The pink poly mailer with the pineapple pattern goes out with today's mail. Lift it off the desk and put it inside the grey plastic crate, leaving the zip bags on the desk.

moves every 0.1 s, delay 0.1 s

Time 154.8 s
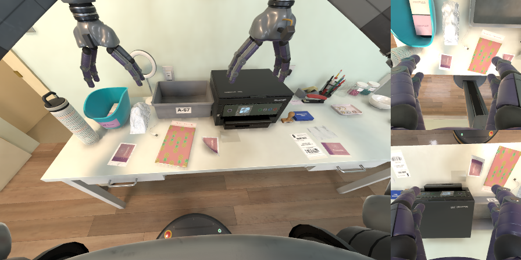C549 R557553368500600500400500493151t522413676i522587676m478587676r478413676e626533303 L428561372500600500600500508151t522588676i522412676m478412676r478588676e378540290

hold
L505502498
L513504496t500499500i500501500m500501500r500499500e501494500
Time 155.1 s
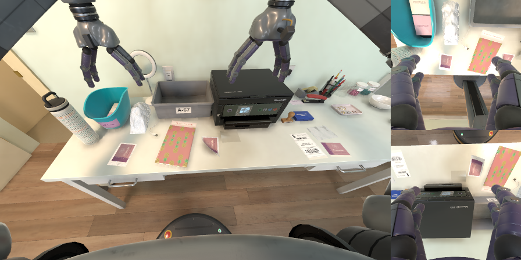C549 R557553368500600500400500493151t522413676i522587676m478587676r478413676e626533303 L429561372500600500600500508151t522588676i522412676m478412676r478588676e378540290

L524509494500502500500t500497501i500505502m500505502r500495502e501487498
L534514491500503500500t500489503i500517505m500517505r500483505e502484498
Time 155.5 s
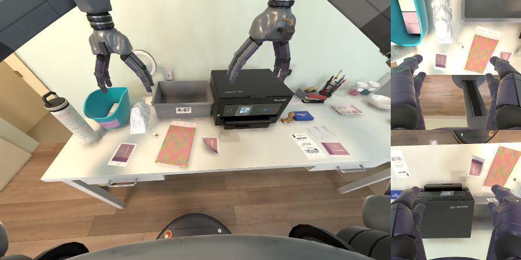C548 R557553368500600500400500493151t522413676i522587676m478587676r478413676e626533303 L443567368499600500600501504136t522579678i522424679m478424679r478576679e380534291

L549532486500505499500t500496501i500506501m500506501r500494501
L547537487500505499500t500498499i500501498m500501498r500499498
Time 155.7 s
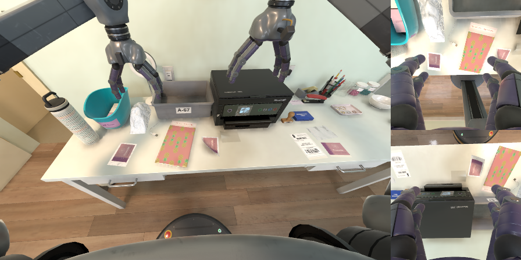C548 R557553368500600500400500493151t522413676i522587676m478587676r478413676e626533303 L451572366499600500600501501138t522579677i522421678m478421678r478579678e381535292

L543541488500505499500t500492499i500506498m500506498r500494498
L539544489500505499500t500492498i500504497m500504497r500496497
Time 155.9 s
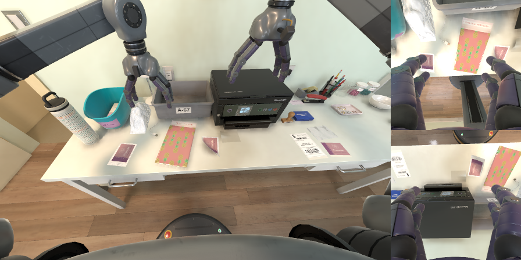C549 R557553368500600500400500493151t522413676i522587676m478587676r478413676e626533303 L461581363499600500600501498130t522576677i522426678m478426678r478574678e383537295

L534549491500505499500t500491499i500508499m500508499r500492499
L529552492500505499500t500493499i500510499m500510499r500490499
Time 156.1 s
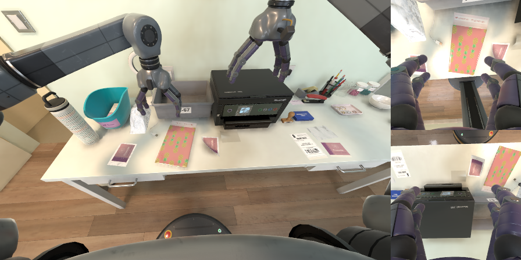C548 R557553368500600500400500493151t522413676i522587676m478587676r478413676e626533303 L471594361499600500600501493119t522569676i522430676m478430676r478570676e387542299

L523555494500504499500t500494500i500511500m500511500r500489500e508517509
L518557495501504499500t500494500i500512500m500512500r500488500e507517507
